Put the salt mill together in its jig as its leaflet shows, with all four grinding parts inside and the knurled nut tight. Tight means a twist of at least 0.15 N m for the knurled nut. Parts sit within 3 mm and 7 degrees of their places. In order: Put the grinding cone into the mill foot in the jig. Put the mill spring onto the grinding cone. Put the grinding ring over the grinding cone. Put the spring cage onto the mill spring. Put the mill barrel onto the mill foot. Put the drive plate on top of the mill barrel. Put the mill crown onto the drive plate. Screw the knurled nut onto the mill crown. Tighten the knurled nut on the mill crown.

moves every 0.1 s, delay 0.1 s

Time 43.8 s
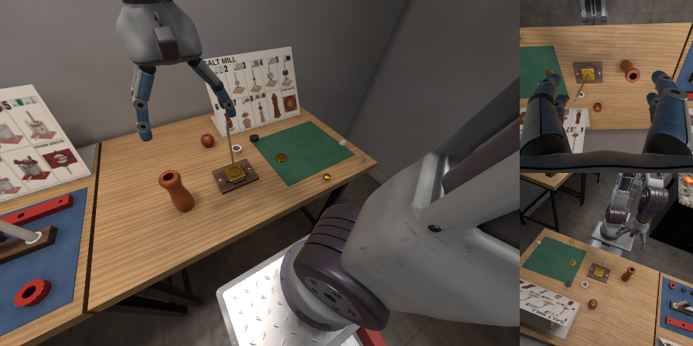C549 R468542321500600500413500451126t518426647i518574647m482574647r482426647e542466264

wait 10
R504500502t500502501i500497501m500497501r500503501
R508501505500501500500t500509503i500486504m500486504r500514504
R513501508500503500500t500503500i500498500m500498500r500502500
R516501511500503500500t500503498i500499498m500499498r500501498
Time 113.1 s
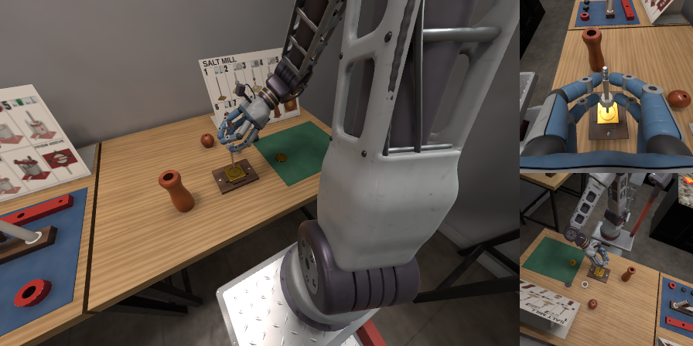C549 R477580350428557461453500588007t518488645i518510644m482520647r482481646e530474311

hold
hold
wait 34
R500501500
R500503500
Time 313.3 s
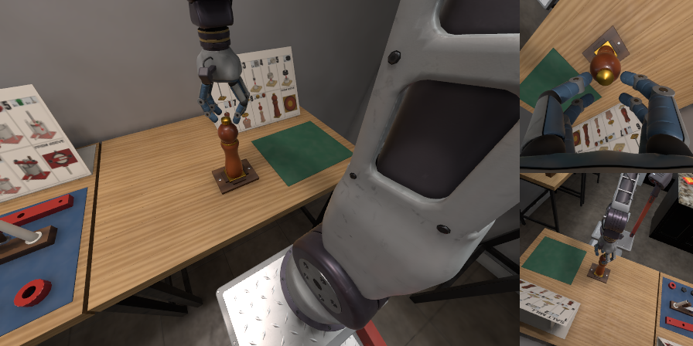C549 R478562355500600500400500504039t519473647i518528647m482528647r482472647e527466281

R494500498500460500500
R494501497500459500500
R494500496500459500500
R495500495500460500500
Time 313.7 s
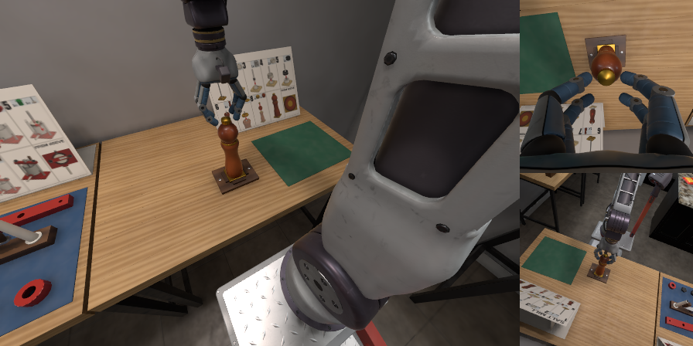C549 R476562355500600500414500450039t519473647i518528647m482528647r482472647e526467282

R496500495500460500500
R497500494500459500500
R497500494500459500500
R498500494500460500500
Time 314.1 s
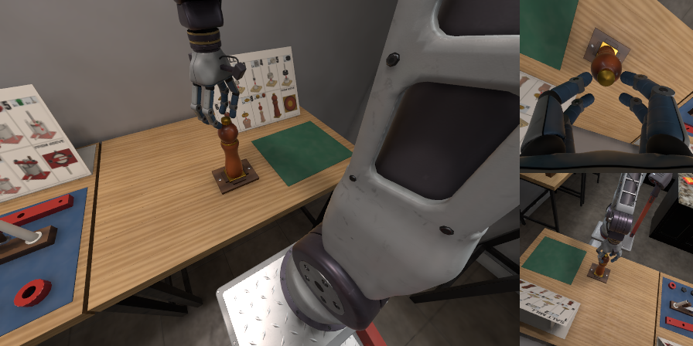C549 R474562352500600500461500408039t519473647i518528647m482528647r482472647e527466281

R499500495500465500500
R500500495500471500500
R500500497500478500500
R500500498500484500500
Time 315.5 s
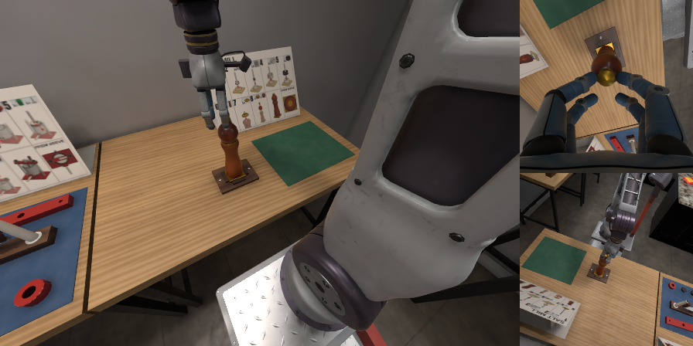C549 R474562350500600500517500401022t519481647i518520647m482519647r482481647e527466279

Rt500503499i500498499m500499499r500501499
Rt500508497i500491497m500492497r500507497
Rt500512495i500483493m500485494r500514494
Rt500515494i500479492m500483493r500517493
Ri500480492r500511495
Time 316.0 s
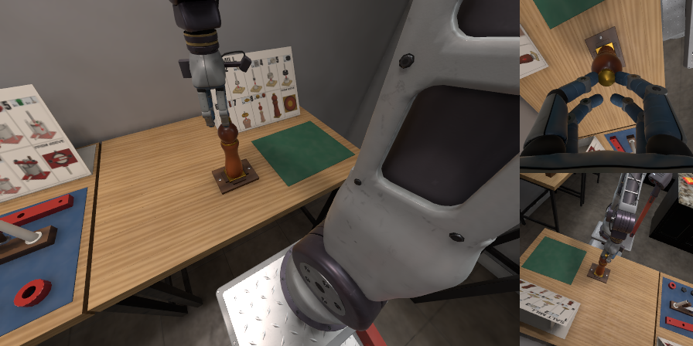C549 R474562350500600500517500401019t519483647i518519646m482510644r482490644e527466279

Rt500516494i500479492m500492497r500508497
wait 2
R500500500500502500500
R500501500500504500500
R500501501500507500500t499514494i500480492m500494497r500506497
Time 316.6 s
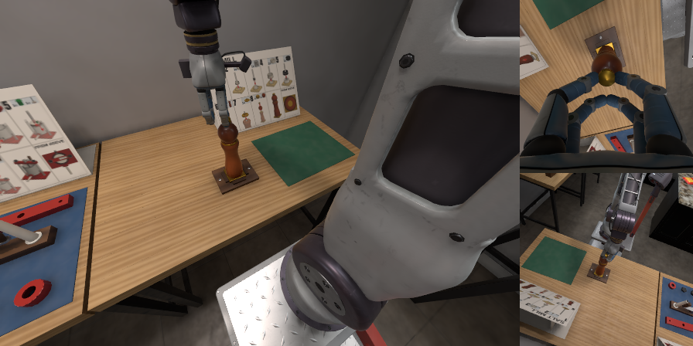C549 R474562350500600500515500401018t519484647i518518646m482506642r482494642e527466279

R500501501500510500500
R500502502500515500500i500481493r500506498
R500501503500518500500
R500501503499520500500i500480492r500507497
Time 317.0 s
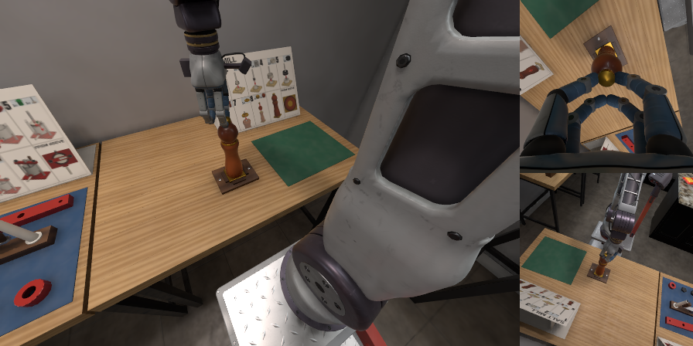C549 R474562351500600501499501400019t518484647i518518646m482506642r482494643e527466280

R500501503500520501500m500493497
R500501503500521501500
R500501503500521500500
R501501503500521500500
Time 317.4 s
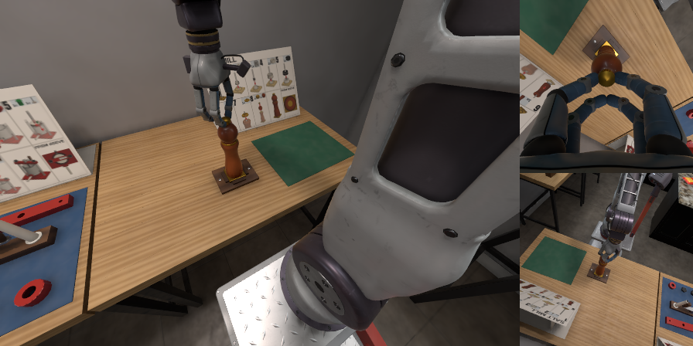C549 R474562352500600500468500405019t518484647i518518646m482506643r482494643e526466281

R501501503500520500500
R501501503500520500500
R501501503500520500500
R502501502500521500500
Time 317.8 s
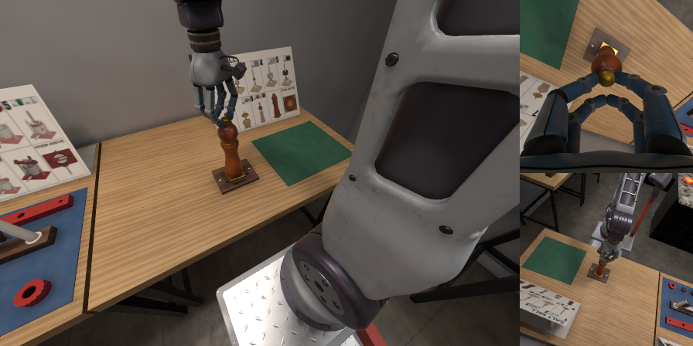C549 R474562353500600500443500418019t518484647i518518646m482506643r482494643e526466281

R502501502500521501500
R501501502500520500500t501515494i499479492
R502501502500520500500i499479492
R502501502500520500500i499479492
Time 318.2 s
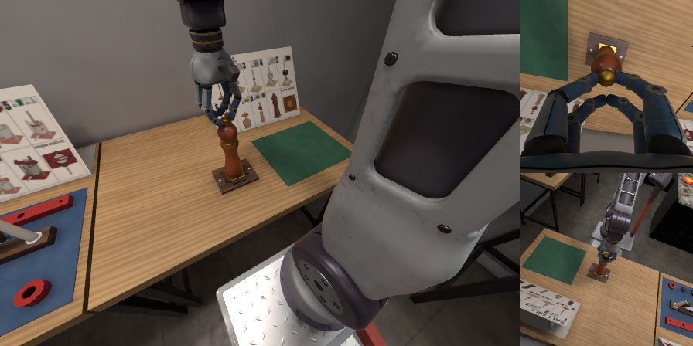C549 R475562354500600500425500434018t518484647i518518646m482506643r482494643e526467282

R503501502500521501500i499480492
R503501502500521500500i498480492
R503501502500521500500i498480492
R502501501500520500500i498480492
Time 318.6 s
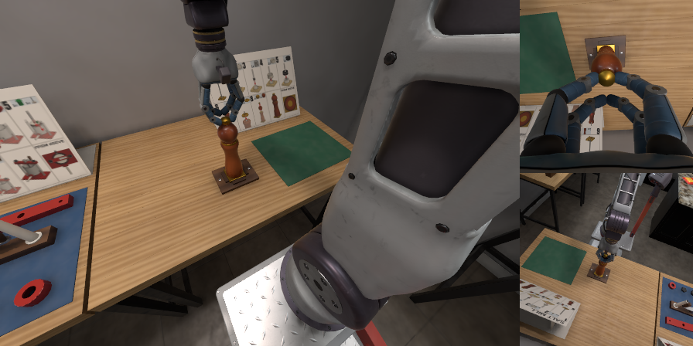C549 R476562355500600500408500462018t519484647i518518646m482506643r482494643e526467282

R502501501500520500500i498480492
R503501501500520500500t500514494i498480492
R503501501500520500500i498480492
R503501500501521500500i498480492
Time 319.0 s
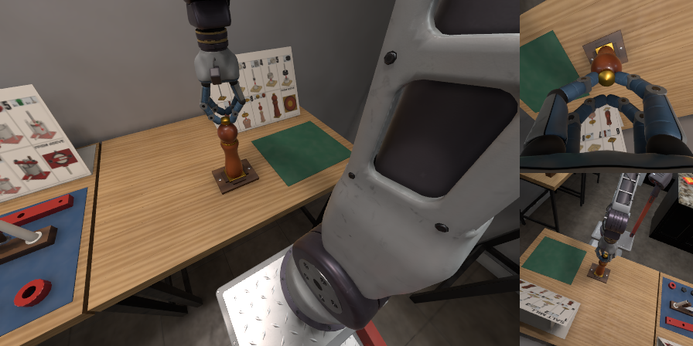C549 R477562355500600500401500485019t519483647i518518646m482506643r482494643e527466282

R503501500501521500500t500515494i498479492
R503501500500520500500i498479492m500492496r500508496
R503501500500520500500i498479492
R502501500500520500500i498479492
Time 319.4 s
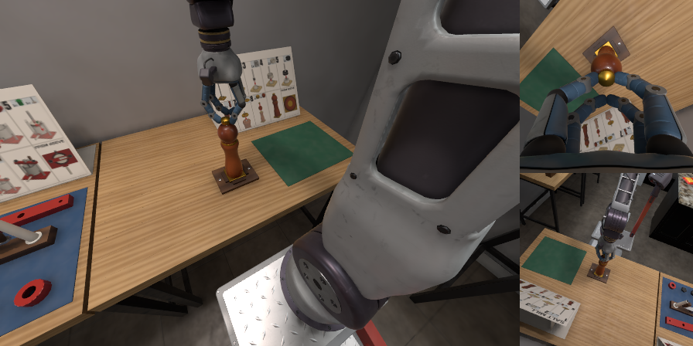C549 R479562355500600500401500514018t519483647i518518646m482506642r482494643e527466281

R503501500500521500500i498480492
R503501500500521500500i498480492
R503500499501521500500i498480492
R502500498501520500500i498479492
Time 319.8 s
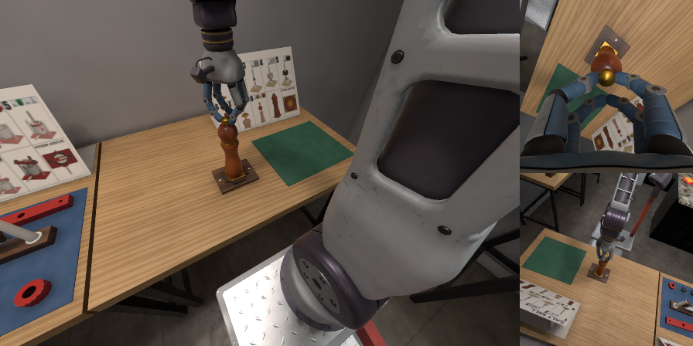C549 R480562355500600500411500545018t519483647i518518646m482506642r482494642e528466280

R502501498500520500500i498479492
R502501498500520500500i498479492
R502501498500520500500i498480492
R502500498501520500500i498480492
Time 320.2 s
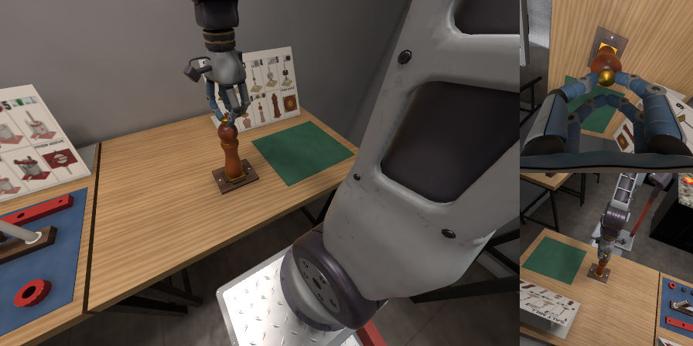C549 R481562354500600500424500565018t519483647i518518646m482506642r482494642e528466280

R502501498500521500500i498479492
R502501498500521500500i498479492
R502501498500520500500i498479492
R501501497500520500500i498479492
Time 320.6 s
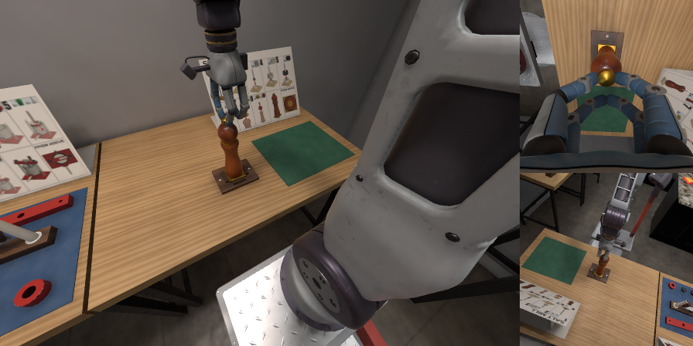C549 R482562353500600500449500586018t519483647i518518646m482506642r482494642e529466278

R501501497500520500500i498479492
R501501498500520500500i498479492
R501500498501520500500i498479492
R501501497501521500500i498479492
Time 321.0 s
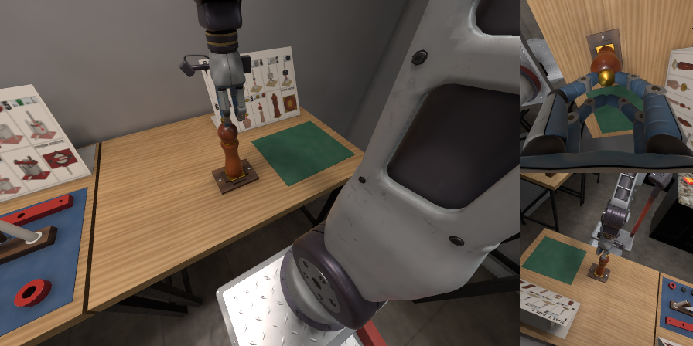C549 R482562352500600500471500596018t519483647i518518646m482506642r482494642e530466278

R501501496500521500500i498479492
R500501498500516500500i498479492
R500501499500508500500i498479492
Ri498479492
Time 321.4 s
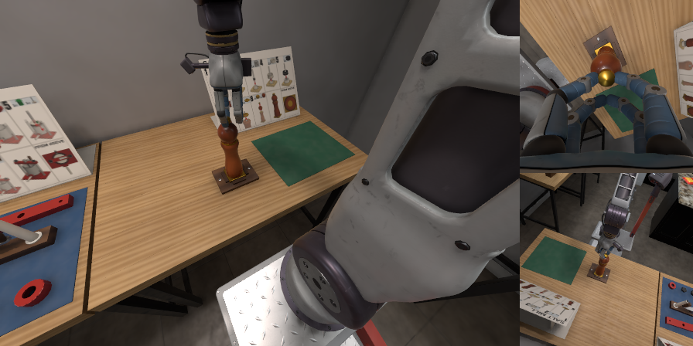C549 R483562351499600500496500600018t519483647i518518646m482506642r482494642e530466276

Ri498479492
Ri498479492
R500500501500501499500i498479492
R500501500500508499500i498479492
R500501498500515500500i498479492
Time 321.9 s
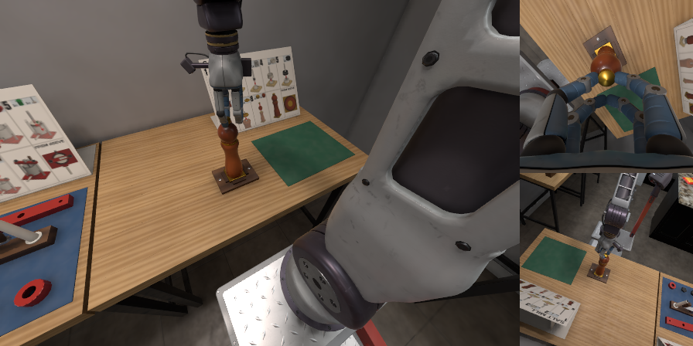C549 R483562351500600500500500600018t519483647i518518646m482506642r482494642e530466276

R500501497500519500500i498479492
R500501497500520500500i498479492
R499501497500520500500i498479492
R499501497500521500500i498479492
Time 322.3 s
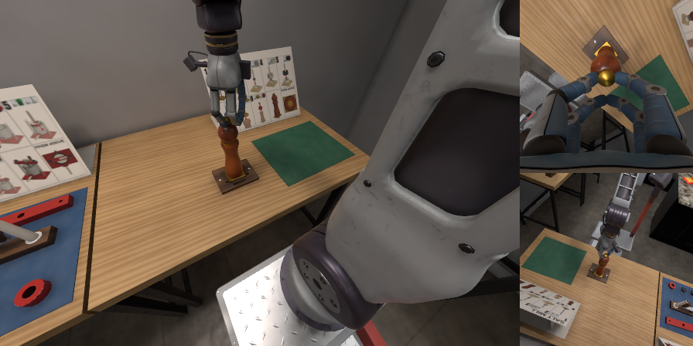C549 R483562349500600500527500596018t519483647i518518646m482506642r482494642e531466275

R499501498500521500500i498479492
R499500498500520500500i498479492
R499501497500520500500i498480492
R499501497500521499500i498479492
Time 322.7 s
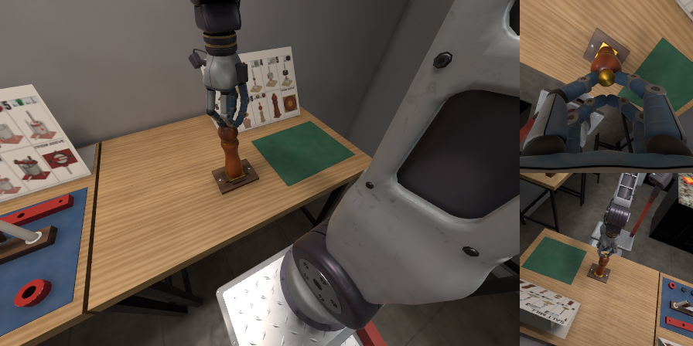C549 R482562348499600500553500585018t519483647i518518646m482506642r482494642e531466275

R498501498500521499500i498479492
R498501498500520500500i498479492
R498501498500520500500i498479492
R498501498500520500500i498479492
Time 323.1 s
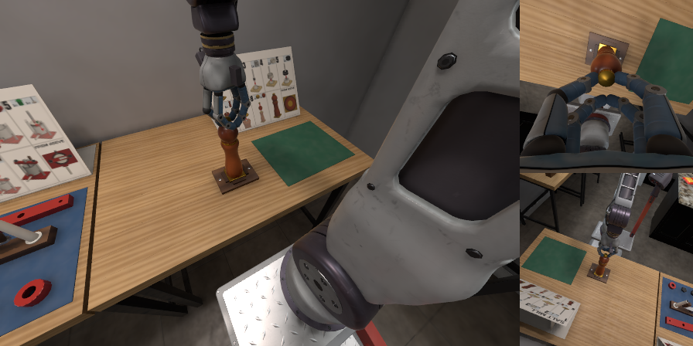C549 R481562347500600501575500566018t519483647i518518646m482506642r482494642e532466274

R497501499499520500500i498479492
R497501498499521500500i498479492
R497501499500521500500i498479492
R498501499500520500500i498479492
